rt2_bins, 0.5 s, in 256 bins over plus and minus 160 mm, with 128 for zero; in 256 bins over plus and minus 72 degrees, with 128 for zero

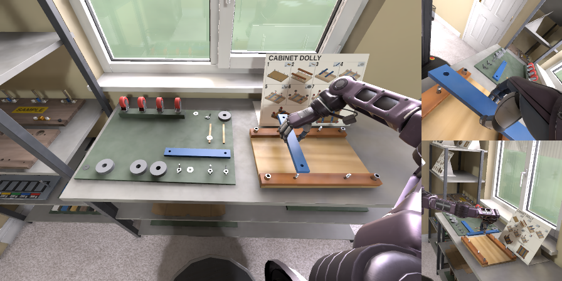R 430 -395 113, -10 3 -99, 26 97 0, 30, tips 12 16 104, 17 59 105, 3 59 105, -11 60 102, -23 55 92. Base. Head -15 49. Camera 127 -24 555, 63 -17 -75, -26 -97 0

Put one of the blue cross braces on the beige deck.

0 128 128 128 128 128 128 206 128 128 128 128 128 128 128 128 128 128 128 128 127 128 128 103 38 128 128 128
